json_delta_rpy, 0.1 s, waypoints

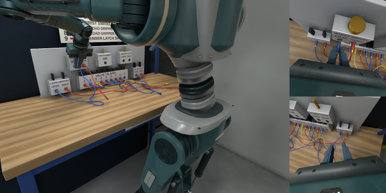R 489 -277 236, 52 25 -82, 44 -90 0, 26. L 565 188 169, 54 1 -84, 0 -100 -1, 11. Base. Camera -289 499 345, 68 -63 -38, -67 -74 3

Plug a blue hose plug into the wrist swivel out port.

{"right": {"position": {"x": -0.2, "y": 0.4, "z": 0.1}}, "left": {"position": {"x": 1.9, "y": 0.3, "z": -0.1}, "rotation": {"roll": 0.0, "pitch": 0.3, "yaw": 0.0}, "grip": 0.00}, "base": {"forward": -0.1, "left": 0.3, "turn_left": 0.0}}
